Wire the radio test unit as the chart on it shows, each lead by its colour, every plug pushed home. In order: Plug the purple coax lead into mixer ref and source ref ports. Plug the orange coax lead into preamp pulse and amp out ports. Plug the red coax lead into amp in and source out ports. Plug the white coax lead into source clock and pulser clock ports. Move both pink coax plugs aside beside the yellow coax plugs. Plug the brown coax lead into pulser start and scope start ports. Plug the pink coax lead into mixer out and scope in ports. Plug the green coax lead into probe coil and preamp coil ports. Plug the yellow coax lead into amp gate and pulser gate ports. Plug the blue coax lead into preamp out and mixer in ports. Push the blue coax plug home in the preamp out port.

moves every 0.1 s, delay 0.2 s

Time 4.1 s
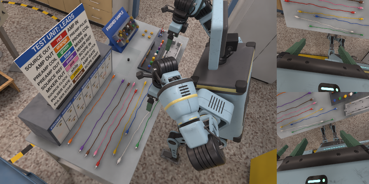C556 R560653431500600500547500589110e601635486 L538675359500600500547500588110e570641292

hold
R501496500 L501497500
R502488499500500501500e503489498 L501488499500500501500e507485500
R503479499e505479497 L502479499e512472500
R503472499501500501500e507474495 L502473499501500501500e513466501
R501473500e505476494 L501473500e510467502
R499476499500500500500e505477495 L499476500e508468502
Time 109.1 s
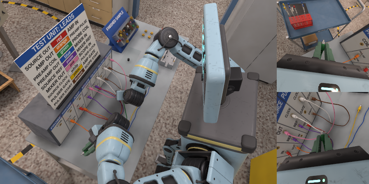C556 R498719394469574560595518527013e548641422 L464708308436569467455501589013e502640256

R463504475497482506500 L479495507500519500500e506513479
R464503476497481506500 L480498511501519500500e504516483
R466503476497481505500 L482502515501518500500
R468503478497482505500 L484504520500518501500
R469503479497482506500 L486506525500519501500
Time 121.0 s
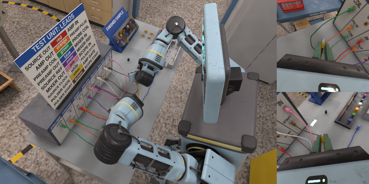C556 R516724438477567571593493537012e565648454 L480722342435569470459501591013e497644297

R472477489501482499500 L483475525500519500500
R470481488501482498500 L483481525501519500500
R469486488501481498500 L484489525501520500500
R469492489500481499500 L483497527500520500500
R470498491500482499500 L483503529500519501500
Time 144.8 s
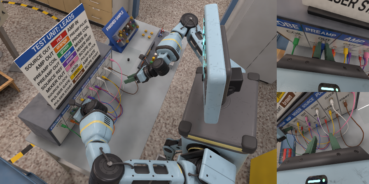C556 R507707410424565507537534586040e585653471 L440719361435570528540500592012e493653276

hold
L497501500
hold
L498501499
L500501499
L502500498
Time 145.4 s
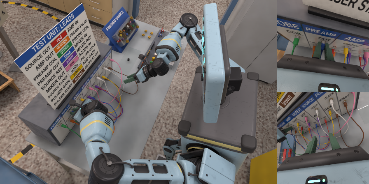C556 R506708410425565507537535586040e585653471 L440719361434569529540500592012e493653276

hold
L502500498
hold
hold
L501500499500500500500
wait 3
L500500500500500500500
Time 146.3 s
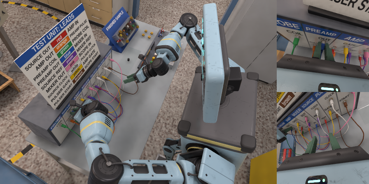C556 R506708410425565507537535586040e585653471 L440719361434569529540500591012e493653275

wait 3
L500500500500500500514
L500500500500500500510
hold
hold
L502498499
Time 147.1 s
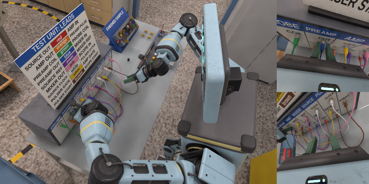C556 R506708410425565507537534586040e585653471 L440719361434569529540500591023e493653275

L510492496499499499500
L519484491
L530478485
L536475479
L535476474
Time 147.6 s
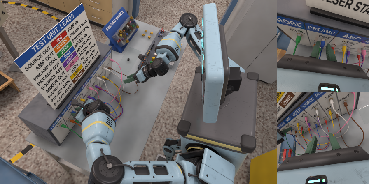C556 R506708410425565507537535586040e585653471 L444716359434569528540501592022e494650273

L532481470e514488466
Re500498500 L528487464e517492461
L525491460e519498457
L524496461e519504458
L521491468500500500518
